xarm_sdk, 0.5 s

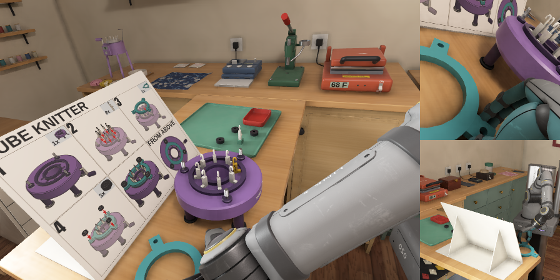R 526 72 15, 16 1 -99, 22 -97 2, 17, tips 15 24 104, 19 54 106, 5 54 105. Base. Camera 439 299 425, 23 -82 -52, -97 -20 -11
arm.set_servo_cartesian([526.1, 71.8, 14.9, 178.6, -8.8, 13.0])
arm.set_gripper_position(179)
arm.move_thumb(14.6, 24.1, 104.2)
arm.move_index(18.7, 53.6, 105.7)
arm.move_middle(5.4, 53.8, 104.6)
base.move(0.0, 0.0, 0.0)

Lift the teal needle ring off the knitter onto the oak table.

arm.set_servo_cartesian([525.9, 71.6, 13.1, 178.6, -8.9, 13.0])
arm.set_gripper_position(0)
arm.move_thumb(15.6, 24.1, 104.2)
arm.move_index(18.7, 52.5, 105.7)
arm.move_middle(5.4, 52.9, 104.7)
